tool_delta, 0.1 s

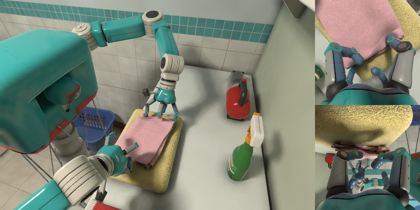R -99 471 317, 24 65 72, -53 -54 66, 75, tips 0 -22 120, 19 0 91, 0 66 124, -19 0 91. L 14 498 491, -19 91 -38, -95 -7 29, 90, tips 0 59 123, 19 0 91, 0 -45 123, -20 0 90. Camera 568, 0 66 76, 100 0 0

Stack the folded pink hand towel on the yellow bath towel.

R499499500503502498506t500498502i500500500m500505499r500500500 L500500501500500500499t500499500i500500501m500500500r500500500
